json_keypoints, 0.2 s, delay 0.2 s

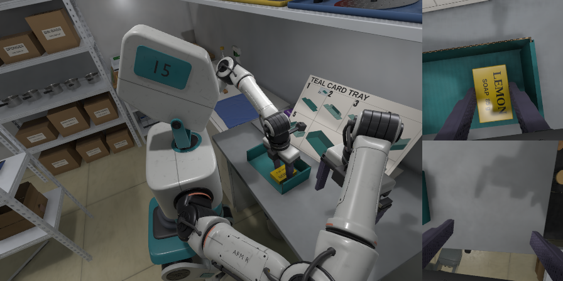R 419 -293 1012, 0 1 -100, 11 -99 -1, 128. L 398 -50 889, 18 5 -98, 28 -96 0, 53. Base. Camera 101 -528 1538, 7 76 -64, 96 -22 -15
{"right": {"points": [419.0, -293.3, 1131.7, 410.9, -219.0, 1012.2, 427.0, -366.0, 1011.2]}, "left": {"points": [376.4, -57.0, 1007.2, 408.9, -85.7, 889.5, 388.1, -15.2, 889.5]}, "base": [0.0, 0.0, 0.000]}

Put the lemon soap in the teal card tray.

{"right": {"points": [418.9, -293.3, 1131.5, 410.7, -219.0, 1012.0, 426.9, -366.1, 1011.0]}, "left": {"points": [376.3, -56.8, 1003.3, 411.1, -93.4, 885.5, 385.9, -7.5, 885.4]}}
